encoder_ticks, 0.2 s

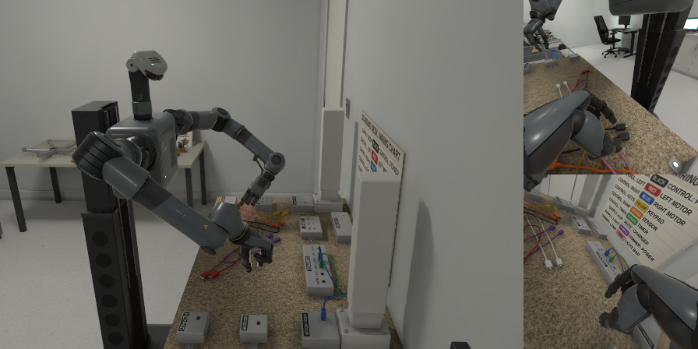R joints -16 114 -22 115 -29 17 118, 447 -335 145, -2 6 -100, 86 52 2, 15, tips 17 25 124, 25 68 125, 6 43 75, -13 40 66. L joints 57 72 -85 87 -54 82 100, 378 248 95, -48 22 -85, 28 96 9, 15, tips 17 -25 124, 25 -68 125, 6 -44 75, -13 -40 67. Torso joints 649. Base. Camera 497 -1399 808, -3 94 -34, 100 3 0
1870,3340,1796,3351,1718,2239,3396,15,17,25,124,25,68,125,6,43,75,-13,40,66,2696,2871,1080,3041,1430,2986,3183,15,17,-25,124,25,-68,125,6,-44,75,-13,-40,67,649,0,0,2048

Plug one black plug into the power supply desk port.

1864,3337,1803,3348,1710,2242,3403,14,17,25,124,25,69,126,6,44,74,-13,40,66,2660,2849,1072,3016,1437,2935,3194,15,17,-24,124,26,-68,125,6,-44,75,-13,-40,67,649,0,0,2048
